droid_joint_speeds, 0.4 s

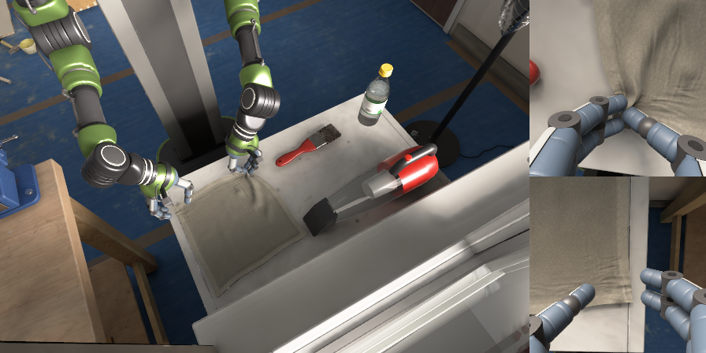R joints 3 -7 90 42 -81 71, 448 -166 840, 21 2 -98, 10 -100 0, 44, tips 0 -31 145, 12 30 147, -12 30 147. L joints -17 -7 83 40 -61 95, 415 58 797, 11 1 -99, 9 -100 0, 0, tips 0 13 144, 12 0 146, -12 0 145. Torso joints 771. Camera 866 -78 1633, -43 18 -89, 46 89 -5

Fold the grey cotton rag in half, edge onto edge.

[0.01, -0.02, 0.04, 0.01, 0.01, -0.02, 0.65, 0.000, 0.000, 0.000, 0.000, 0.000, 0.000, 0.000, 0.000, 0.000, 0.00, 0.00, 0.00, 0.00, 0.00, 0.00, 1.00, 0.000, 0.000, 0.000, 0.000, 0.000, 0.000, 0.000, 0.000, 0.000, 0.000]
